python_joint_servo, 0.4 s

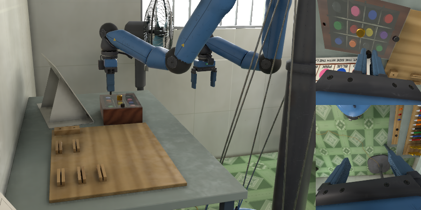R joints 0 -6 117 0 -111 33, 390 -216 80, 0 0 -100, 54 84 0, 94. L joints 3 25 86 0 -111 44, 575 246 132, 0 0 -100, -74 68 0, 14. Torso joints 725. Base. Camera -396 1317 496, 54 -79 -29, -82 -57 1
right.servo_j([0.001, -0.101, 2.039, 0.000, -1.935, 0.571])
right.gripper.move(0.094)
left.servo_j([0.060, 0.437, 1.502, -0.004, -1.940, 0.767])
left.gripper.move(0.014)
torso.move(0.725)
base.move(0.000, 0.000, 0.000)

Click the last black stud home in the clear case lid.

left.servo_j([-0.099, 0.568, 1.268, 0.002, -1.835, 0.927])
left.gripper.move(0.000)
